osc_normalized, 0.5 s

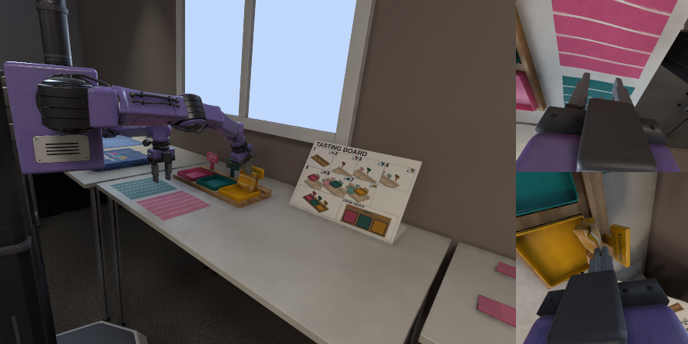R 695 74 109, 46 15 -88, 84 26 48, 2. L 347 172 84, 0 0 -100, -96 -29 0, 44. Base. Camera 87 -960 473, 51 81 -29, 85 -51 8

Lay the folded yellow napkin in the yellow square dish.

[-0.156, -0.057, -0.086, -0.025, 0.072, 0.009, 1.00, 0.000, 0.000, 0.000, 0.000, 0.000, 0.000, 0.06, 0.000, 0.000, 0.000]
